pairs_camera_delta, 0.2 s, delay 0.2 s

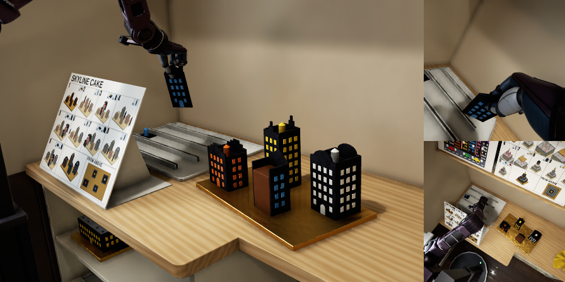R -104 -186 1338, 16 83 54, 55 -53 65, 0, tips 12 32 105, 20 43 106, 5 46 105, -8 34 50, -18 34 45. Base. Camera 486, -8 -95 -31

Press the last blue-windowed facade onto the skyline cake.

position x=+0 y=+0 z=-2 rotation rx=+0.1 ry=+0.0 rz=+0.0 grip=-1 thumb thumb_x=+1 thumb_y=+7 thumb_z=-2 index index_x=-1 index_y=-5 index_z=-2 middle middle_x=+0 middle_y=-2 middle_z=-1 ring ring_x=+0 ring_y=+0 ring_z=+0 little little_x=+0 little_y=+0 little_z=+0 | base forward=-84 left=+42 turn_left=-13.0
